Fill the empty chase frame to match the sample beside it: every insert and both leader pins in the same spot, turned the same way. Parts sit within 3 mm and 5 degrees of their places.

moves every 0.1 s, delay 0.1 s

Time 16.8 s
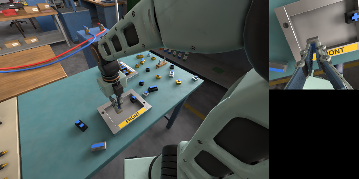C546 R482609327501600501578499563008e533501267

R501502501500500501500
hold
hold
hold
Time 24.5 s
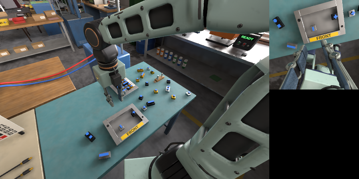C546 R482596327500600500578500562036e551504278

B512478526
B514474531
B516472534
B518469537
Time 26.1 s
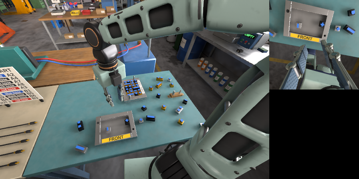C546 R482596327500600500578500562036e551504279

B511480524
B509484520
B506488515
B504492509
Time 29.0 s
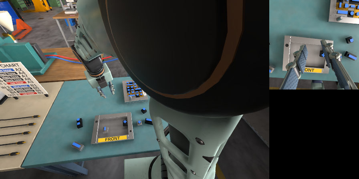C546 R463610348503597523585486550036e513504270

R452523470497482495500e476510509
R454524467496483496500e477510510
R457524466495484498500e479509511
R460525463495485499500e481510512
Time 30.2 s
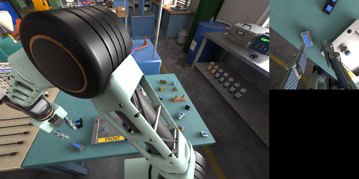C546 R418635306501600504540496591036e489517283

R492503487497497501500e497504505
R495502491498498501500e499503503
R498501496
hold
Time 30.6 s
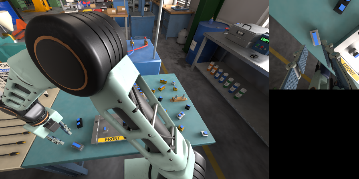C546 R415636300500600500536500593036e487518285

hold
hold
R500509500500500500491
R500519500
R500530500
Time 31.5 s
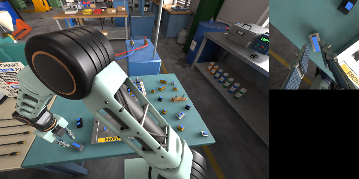C546 R415650301500600500536500593027e481524288

R500512499
R500506500
hold
hold
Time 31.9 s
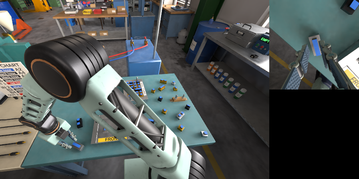C546 R415656301500600500536500593027e478526288

R507509499499501500500
R512517498
R510518499
R505514500
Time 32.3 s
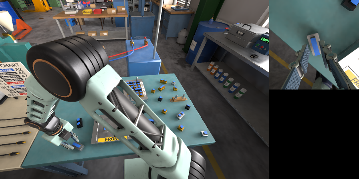C546 R418660300500600499537501593027e478527289

R501508500
hold
hold
hold
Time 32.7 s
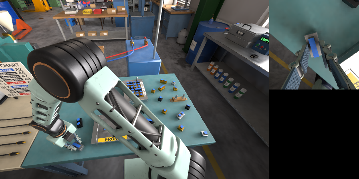C546 R419663300500600499537501593027e477529290

R500500500500500500473
hold
hold
hold
hold
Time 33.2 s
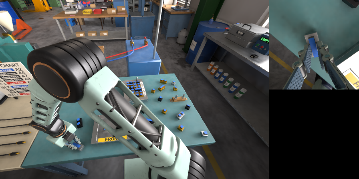C546 R419663300500600499537501593013e477529290

hold
R500490500
R500473500
R500468500
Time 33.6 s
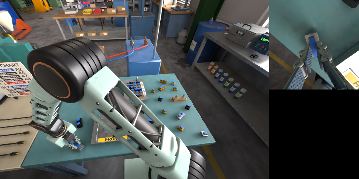C546 R419662300500600499537501593012e478528290

R500480500
hold
hold
hold
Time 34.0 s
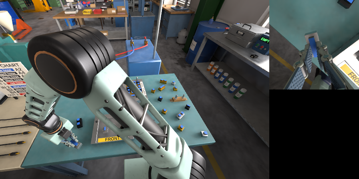C546 R419654300500600499537501593012e482524288

R509493511501510500500
R519489522501521500500
R528485532500529500500
R532485538500534500500
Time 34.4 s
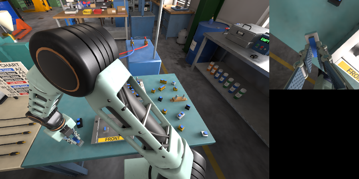C546 R423652305500600500550500586012e484522288

R534486540500536500500
R534488540500537499500
R532492537501534499500
R528497534501531499500
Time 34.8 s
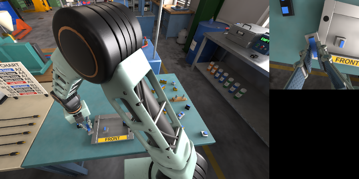C546 R437646322499600499587501549012e493517290

R522502526501523500500
R515507518500516500500
R508509509500508499500
R502508502
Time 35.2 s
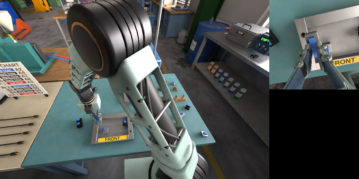C546 R447648333500600499599501514012e495517293

R500505500501500500500
hold
hold
hold
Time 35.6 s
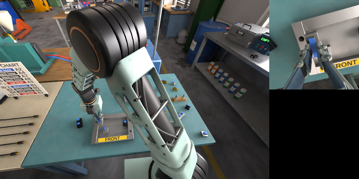C546 R448650334500600500599500512012e494518294

R499506500499501500500
R498513500499501501500
R499514501
R500512500
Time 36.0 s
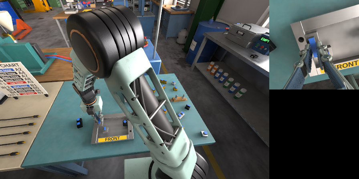C546 R447653334500600499599500511012e492519295

R499511500
R499511500
R499508500
R499505500
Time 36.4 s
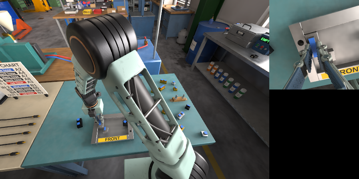C546 R447659334499600499599501511012e490522297

hold
R500500500
hold
hold
R500501500500500500519
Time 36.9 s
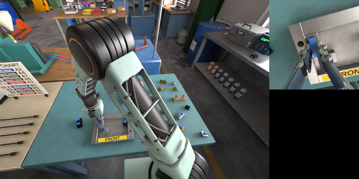C546 R447660335499600499599501511012e489523298

hold
hold
hold
hold
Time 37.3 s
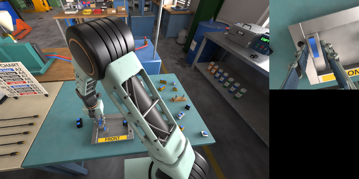C546 R447661335499600499599501511032e489523298

hold
R500495500
R500484500501500499500
R509479505501501499500
R523482512500504500500
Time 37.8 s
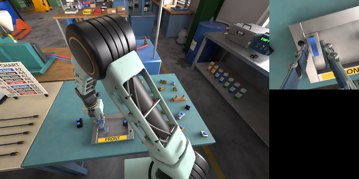C546 R447658334500600500599500511032e490522297

R539488521500507500500
R549492526500509500500
R554494528500509500500
R557495530499510499500
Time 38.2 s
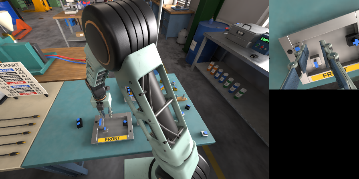C546 R461652342500600500600500502032e499517297

R556496529499510499500
R556497529500510500500
R556497529501510500500
R557498530500510499500
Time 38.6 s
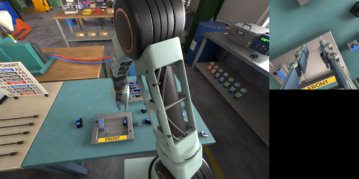C546 R486650355499600500599501487032e510515302

R557499530500510499500
R557500530500510499500
R556500528500510500500
R556500529500510500500
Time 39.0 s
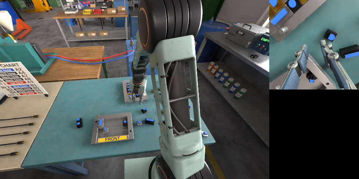C546 R511649368500600500596500472032e519516308

R557501530501510499500
R555503529501509499500
R554504529500509500500
R553505528500509500500
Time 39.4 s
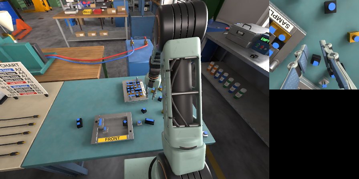C546 R536650381500600500591500459032e528521317

R546506524501508499500
R535508518501507499500
R520509511
R509510505
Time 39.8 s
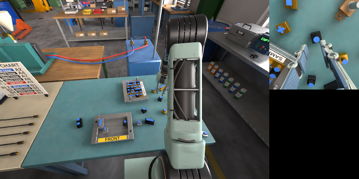C546 R555652391500600499585500448032e536528326

R501508501
hold
hold
hold
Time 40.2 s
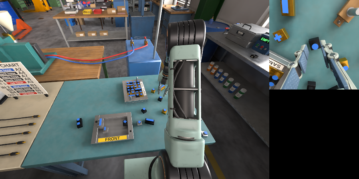C546 R557656393500600500585500447032e537530328

R498510496500501500500
R497519492
R497521493
R498514497
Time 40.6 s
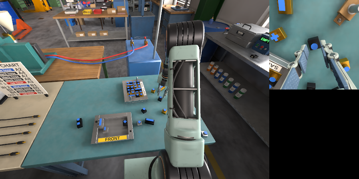C546 R557660391500600499585500447032e537531329

R499507499
hold
hold
R500500500500500500476
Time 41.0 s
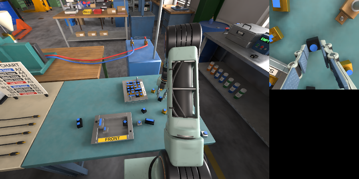C546 R556664390500600500584500446032e537533330

hold
hold
hold
hold
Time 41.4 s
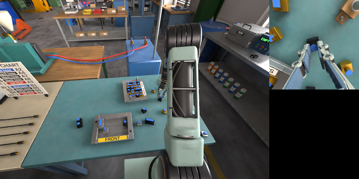C546 R556664390500600500584500446017e537533330

hold
R500497500
R500482500
R500467501
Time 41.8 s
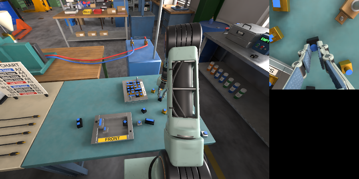C546 R556663390500600499584500447017e537533330

R500473500
hold
hold
hold
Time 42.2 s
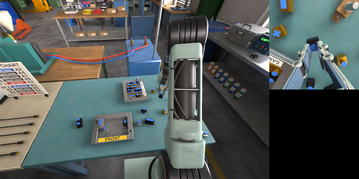C546 R556654390500600500584500446017e536528325

R487497492501498500500
R472495483501495500500
R460492475500493500500
R454492471499492500500
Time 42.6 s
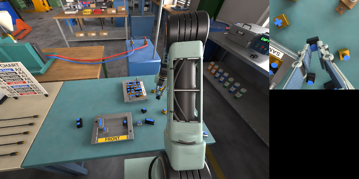C546 R548653385500600501587500451017e534525323

R450493468499491500500
R450493468499490500500
R450493469499491500500
R451493469499491501500
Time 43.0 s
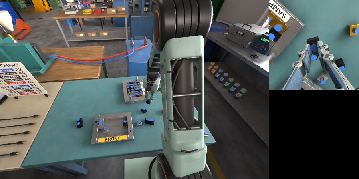C546 R527650372500600501593500463017e525517312

R451493469499491501500
R450494468500491500500
R451495469500491500500
R450495469499491500500
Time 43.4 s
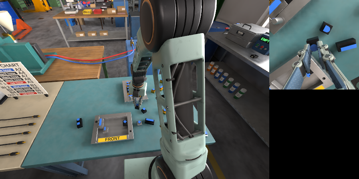C546 R503647356500600501597500477017e517512300

R450495469499491501500
R450496468499491501500
R451496469500491500500
R451497470500491500500
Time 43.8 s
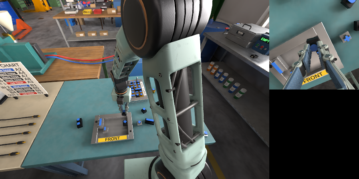C546 R484646344500600500599500489017e513510294

R450498469500491501500e481501488
R452499470499491501500
R453500471500491501500
R458502474500492500500
